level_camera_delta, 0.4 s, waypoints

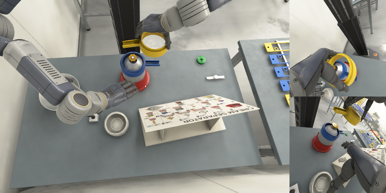R -103 595 195, -1 100 1, 72 0 69, 96, tips 15 -37 106, 22 130 107, 4 130 108, -13 131 104, -31 125 83. L 49 494 414, 1 100 0, 78 -1 -62, 96, tips 16 19 120, 22 -107 124, 4 -105 125, -12 -103 122, -28 -99 105. Base. Camera 791, 2 94 33, 100 -2 0

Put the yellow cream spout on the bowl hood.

R481578443499530500500t500500500i500500500m500500500r500499501l500499501 L421519478499498501499t498481504i499518505m500509501r501504501l500500500 B500500500
